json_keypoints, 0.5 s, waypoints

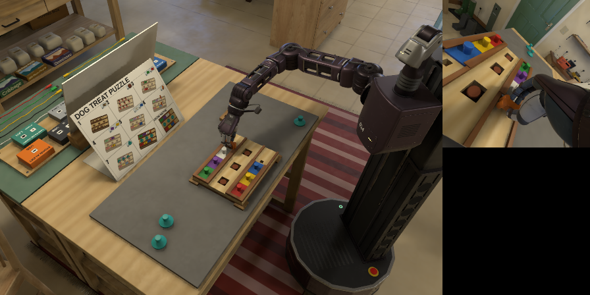R 544 -188 68, 0 0 -100, 73 69 0, 15, tips 13 25 104, 20 53 105, 5 53 105, -9 35 47, -18 36 42. Base. Camera 783 797 1120, -14 -67 -73, -98 20 0
{"arm": {"points": [544.6, -188.4, 188.0, 531.3, -200.3, 68.0, 557.0, -176.1, 68.0], "thumb": [12.6, 25.1, 103.9], "index": [20.4, 52.7, 105.0], "middle": [5.0, 53.4, 105.1], "ring": [-8.5, 34.6, 47.3], "little": [-18.3, 35.5, 42.5]}, "base": [0.0, 0.0, 0.000]}

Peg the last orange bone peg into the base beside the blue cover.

{"arm": {"points": [515.6, -281.6, 215.8, 498.9, -297.4, 95.8, 532.3, -265.6, 95.8], "thumb": [12.6, 20.1, 104.0], "index": [20.4, 58.3, 105.1], "middle": [5.2, 59.8, 105.2], "ring": [-8.5, 33.6, 54.0], "little": [-17.2, 32.0, 48.9]}}
